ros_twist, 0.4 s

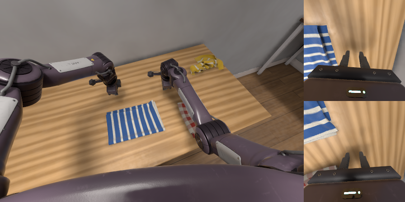R 655 -134 921, 25 0 -97, 97 1 25, 30. L 646 156 920, 25 0 -97, 97 1 25, 30. Base. Head -6 57. Camera 127 -5 1592, 53 -5 -84, -10 -100 0

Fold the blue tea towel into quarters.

right_twist: {linear: {x: 0.000, y: 0.002, z: 0.000}, angular: {x: 0.00, y: 0.00, z: 0.00}}
right_gripper: {position: 0.030}
left_twist: {linear: {x: 0.001, y: 0.001, z: -0.001}, angular: {x: 0.00, y: 0.00, z: 0.00}}
left_gripper: {position: 0.030}
cmd_vel: {linear: {x: 0.133, y: 0.174}, angular: {z: -0.534}}
head: {pan: 0.00, tilt: 0.00}
